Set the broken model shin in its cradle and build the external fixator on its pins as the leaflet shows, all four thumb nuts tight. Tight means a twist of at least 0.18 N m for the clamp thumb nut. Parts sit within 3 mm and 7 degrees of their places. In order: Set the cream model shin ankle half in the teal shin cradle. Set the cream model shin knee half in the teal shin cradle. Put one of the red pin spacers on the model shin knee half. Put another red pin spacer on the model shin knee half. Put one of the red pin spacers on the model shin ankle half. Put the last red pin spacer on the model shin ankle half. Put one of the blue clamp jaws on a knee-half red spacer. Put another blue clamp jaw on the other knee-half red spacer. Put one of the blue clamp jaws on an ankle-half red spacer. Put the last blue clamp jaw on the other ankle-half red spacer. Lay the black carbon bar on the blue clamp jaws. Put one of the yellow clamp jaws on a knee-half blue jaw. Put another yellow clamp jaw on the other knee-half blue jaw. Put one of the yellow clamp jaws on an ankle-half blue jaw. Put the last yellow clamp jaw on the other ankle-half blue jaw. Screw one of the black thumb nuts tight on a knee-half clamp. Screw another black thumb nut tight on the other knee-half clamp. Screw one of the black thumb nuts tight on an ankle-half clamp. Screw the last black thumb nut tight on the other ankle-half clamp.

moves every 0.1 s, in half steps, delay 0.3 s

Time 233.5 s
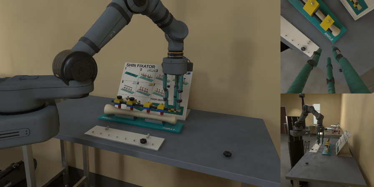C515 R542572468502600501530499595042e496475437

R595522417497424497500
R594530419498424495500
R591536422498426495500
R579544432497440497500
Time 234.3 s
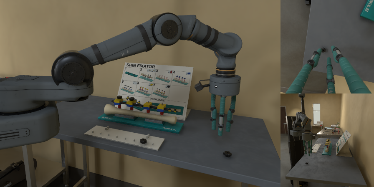C515 R580586434505600501434502575042e520501420

R506518500499498497500
hold
hold
hold
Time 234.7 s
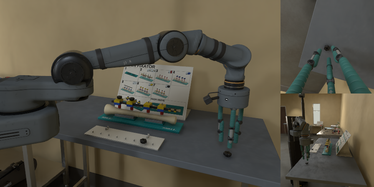C515 R583593432505600501430503571042e522509419

hold
R500518500
R501536498501502498500
R503544497
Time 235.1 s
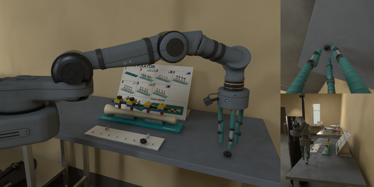C515 R583593432506600501430503571042e522509419

R503540499
R500528500
R502514501
R500506500
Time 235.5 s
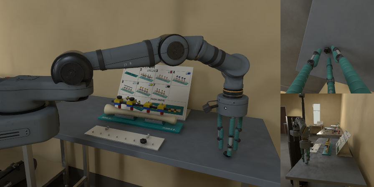C515 R583601431506600501431503572042e523513418

hold
hold
R500500500500498500474
hold
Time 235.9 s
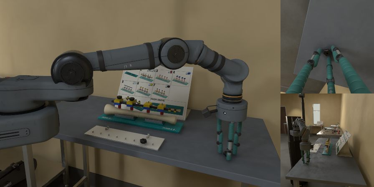C515 R583603431506600501431504572042e523513418

R501500498500500500500
hold
hold
hold
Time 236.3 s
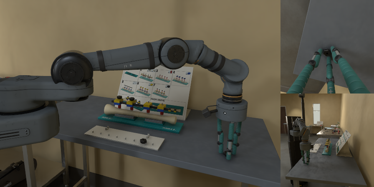C515 R583603431506600501430504571029e523514418

hold
hold
hold
hold
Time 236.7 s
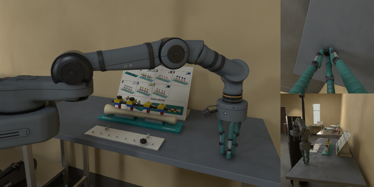C515 R584603431506600501430504571024e523514418

R499480502500500500490
R497458503500498500500
R488436509499486502500
R481422517497474501500
R470422532497458503500
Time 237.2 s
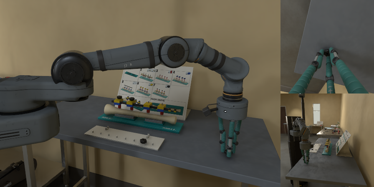C515 R583599432507600501430504571024e523510418

R457430542497444503500
R445442553497432503500
R436448560496424505500
R432458567496420505500e463462527
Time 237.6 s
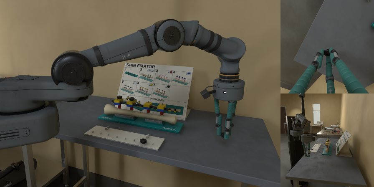C515 R578583438506600501412504547024e518497421

R430468573496420505500
R429476570499420504500
R428480572501420504500
R428484572499420504500
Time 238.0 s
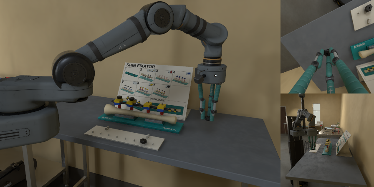C515 R564573452503600501401503490024e509487427

R427486574499422504500
R427490574501422504500
R427492574501422504500
R427494574503422503500
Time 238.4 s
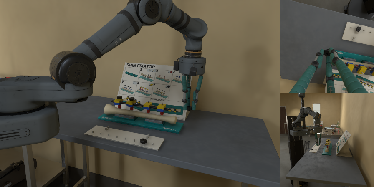C515 R548569468500600502424501435024e501481434

R427496576503420503500
R428496576503422503500
R429498575503426503500
R430502573504438501500
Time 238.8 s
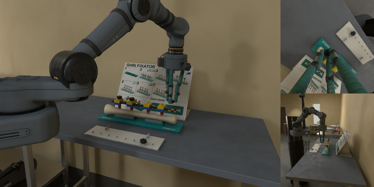C515 R532568484497600502475501403024e493479443

R434506568504454501500
R450510550502474501500
R466514535
R483514517502498501500
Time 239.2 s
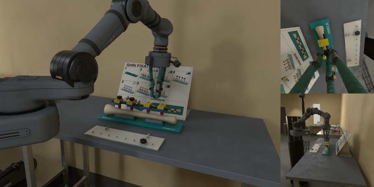C515 R517568500495600502521503402024e487480453

R496514505
hold
hold
hold
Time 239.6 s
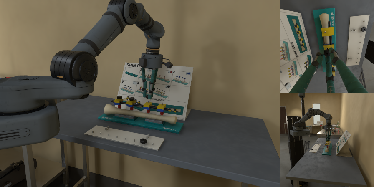C515 R512571505495600502526503403024e485481456

hold
R500502500
R503506499
R502506501
R500504500
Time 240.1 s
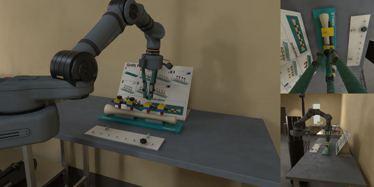C515 R512572505494600502526504403024e485481456

R500504500
R500506500
R500506500
R500508500
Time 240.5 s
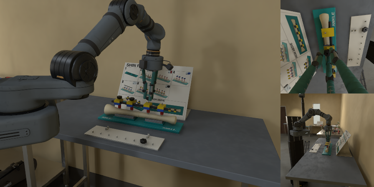C515 R513573505495600502526504403024e485482456

R498508499
R500510500
R500508500
hold
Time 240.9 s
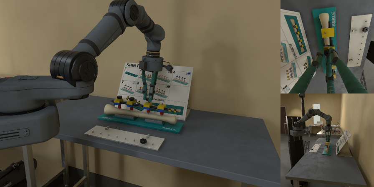C515 R513574505494600502525504403024e485482456

R500502500499498502500
hold
R500502500499500502500
hold
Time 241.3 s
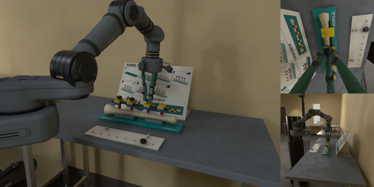C515 R512575505495600502526503403024e485483457

R500502500499500502521
hold
hold
R500500500
hold
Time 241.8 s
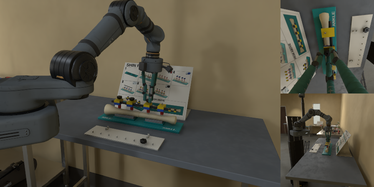C515 R512575505495600502526503404026e485483457

hold
R500498500499500497500
R500496500497500490500
R497496501497498490500
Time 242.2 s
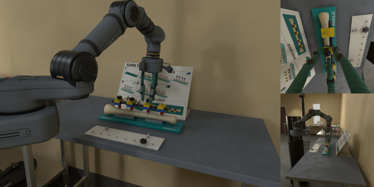C515 R512575505494600502526503404045e486483457

R498498499498492493500
R500502500499492497471
R500502500500496500500
R500500500
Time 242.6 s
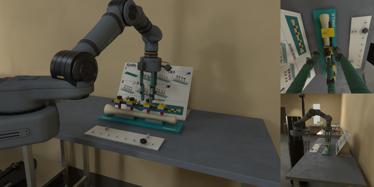C515 R512574505499600500527500404045e483482457

hold
hold
hold
hold
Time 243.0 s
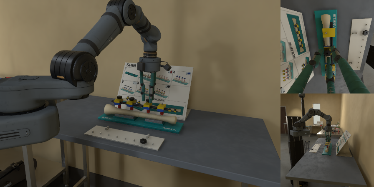C515 R512575505500600500530500405028e483482457

hold
hold
hold
R500502500500522500504
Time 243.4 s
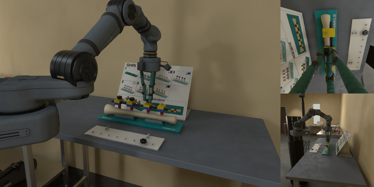C515 R512575505500600500530500405024e483482457

R500502500500548500500e503508499
R500502500500580500500
R500502500500604500500
R500502500500614500500
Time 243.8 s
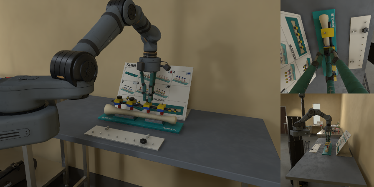C515 R512575505500600500513500401024e483482457

R500502500500616500500
R500502500500616500500
R500502500500616500500
R500502500500616500500
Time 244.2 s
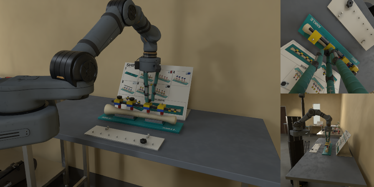C515 R512575505500600500437500423024e483482457

R500502500500618500500e503508499
R500502500500616500500
R500502500500616500500
R500502500500616500500
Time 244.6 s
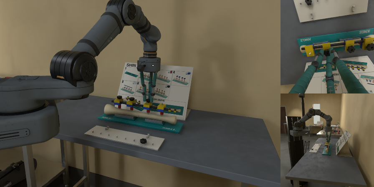C515 R512575505500600500400500500024e483482457

R500502500500618500500
R500502500500616500500
R500502500500618500500
R500502500500618500500
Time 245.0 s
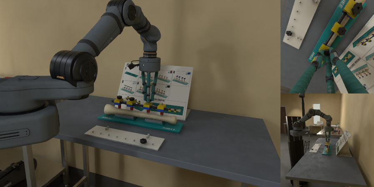C515 R512575505500600500436500577024e483482457

R500502500500616500500
R500502500500616500500
R500502500500616500500
R500502500500616500500
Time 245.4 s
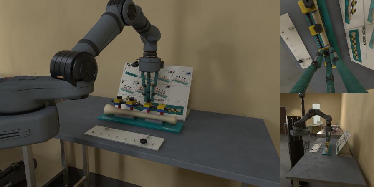C515 R512575505500600500519500598024e483482458

R500502500500616500500e501504498
R502502501500616500500
R502502501500618500500
R502502501500618500500
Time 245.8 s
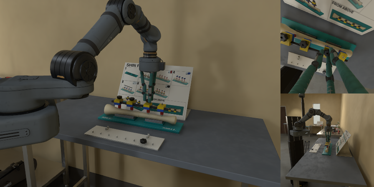C515 R512575505500600500588500548024e483481458

R500502500500612500500
R500502500500590500500
R500502500500558500515
R500502500500510500511
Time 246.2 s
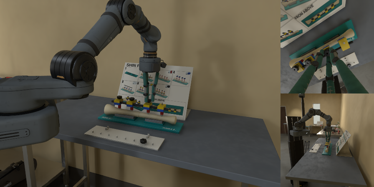C515 R512575505500600500593500463024e483481458

R500502500500464500500
R500500500500422500500
R500498500500394500500
R500498500500384500500
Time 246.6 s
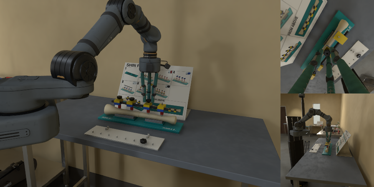C515 R512575505500600500588500453035e483481458

R502498501500382500500e502506494
R502500501500382500500
R500500500500382500500
R500500500500382500500
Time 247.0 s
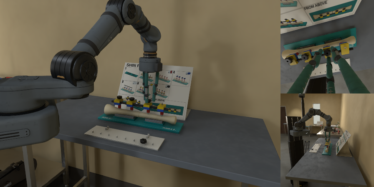C515 R512575505500600500594500534035e483481458

R500500500500382500500
R500500500500382500500
R500500500500380500500
R500500500499380502500
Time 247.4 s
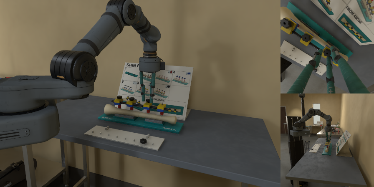C515 R512575505500600500532500595035e483481458

R500500500499382502500
R500500500500382500500
R500500500500382500500
R500500500500382500500e503510497
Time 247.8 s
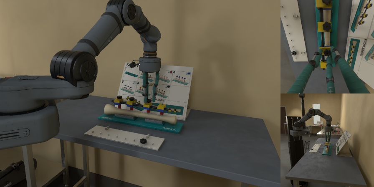C515 R512575505500600500446500584035e483482458

R502500501500382500500
R501500498500382500500
R499500502500382500500
R499500502500382500500
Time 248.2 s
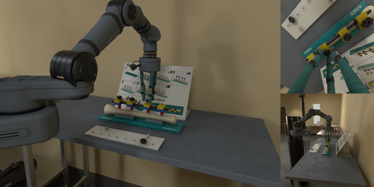C515 R513575505500600500400500499035e483483457

R500500500498382499500
R501500498498382499500
R500500500500382500500
R500500500500390500500
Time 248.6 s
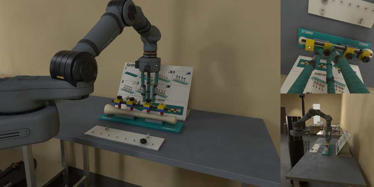C515 R512575505500600500429500429035e483482457

R500500500500406500500
R500500500500444500500
R500500500500480500500
hold
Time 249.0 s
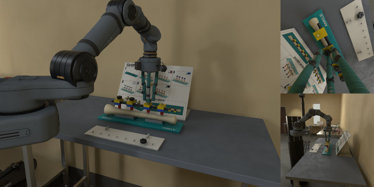C515 R512575505500600500503500400035e483482457

hold
R500502500500542500483
R500502500500584500500
R500500500500606500500e501506496
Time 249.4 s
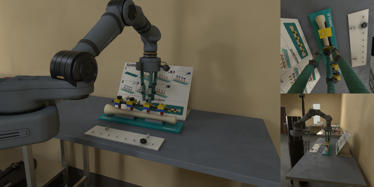C515 R512575505500600500512500401035e483482457

R500500500500614500500
R500500500500618500500
R500500500500618500500
R500500500500618500492
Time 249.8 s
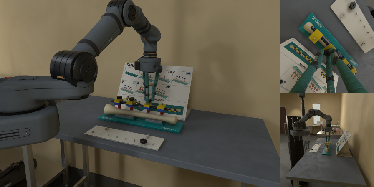C515 R512575505500600500442500418025e483483457

R500500500500618500500
R500500500500618500500
R500500500502620501500
R500500500502618501500
